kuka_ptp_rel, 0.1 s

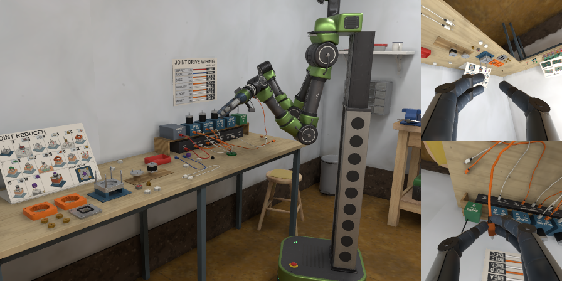R joints 14 12 136 -50 -109 -117, 474 -419 1143, 40 -23 -89, 23 96 -14, 7, tips 0 -14 144, 12 7 147, -12 12 146. L joints 23 3 137 -46 -80 -98, 494 496 1170, 69 41 -60, -34 91 24, 25, tips 0 21 145, 12 -21 146, -12 -20 146. Torso joints 678. Base. Camera 139 2093 1443, 24 -94 -24, -97 -25 0

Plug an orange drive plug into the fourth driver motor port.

R: PTP_REL {A1 -1.24, A2 -1.33, A3 -1.65, A4 0.36, A5 -0.04, A6 2.11}
R: GRIP(0.0)
L: GRIP(24.6)
